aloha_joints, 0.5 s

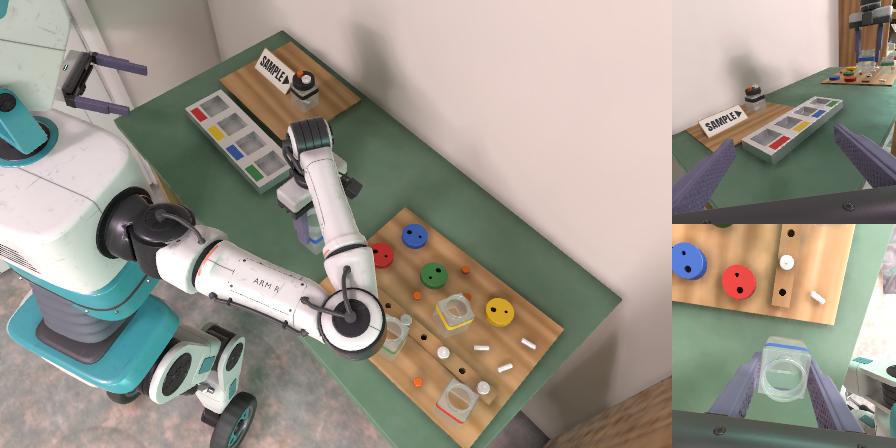R joints 76 95 -64 135 -80 98 -29, 278 -370 124, -1 0 -100, -94 33 0, 55. L joints 38 81 -62 106 -11 43 -107, 444 202 119, 33 -92 -21, -94 -34 0, 128. Torso joints 354. Base. Camera -199 -640 996, 48 23 -84, 43 -90 0
[0.667, 1.408, -1.083, 1.849, -0.185, 0.759, -1.862, 1.00, 1.332, 1.653, -1.122, 2.364, -1.405, 1.713, -0.505, 0.43, 0.354, 0.000, 0.000, 0.000]

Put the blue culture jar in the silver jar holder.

[0.671, 1.411, -1.082, 1.852, -0.186, 0.760, -1.856, 1.00, 1.417, 1.171, -1.188, 2.233, -1.473, 1.795, -0.137, 0.38, 0.352, 0.000, 0.000, 0.000]
